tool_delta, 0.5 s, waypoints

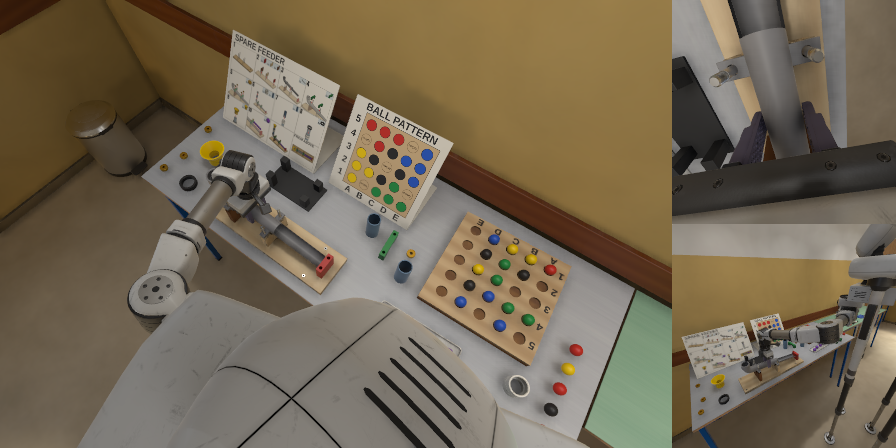R -238 921 509, -1 100 -1, -60 -1 -80, 41. Base. Camera 1770, -1 89 46, 100 1 0

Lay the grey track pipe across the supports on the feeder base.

R501500514500500500513 B500500500
